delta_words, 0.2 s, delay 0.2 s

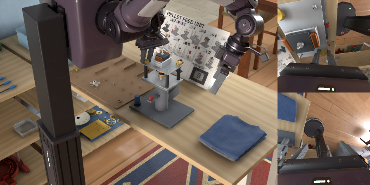R 233 705 1122, -40 92 -5, -24 -16 -96, 110. L 18 891 1612, -17 98 9, -82 -9 -56, 24. Base. Camera 1914, -1 55 84, 100 1 0

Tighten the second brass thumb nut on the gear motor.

R right 1 away 2 tipaway 0 L right 2 down 1 tipnear 9 cw 47 tipleft 4 close 13 B500500500
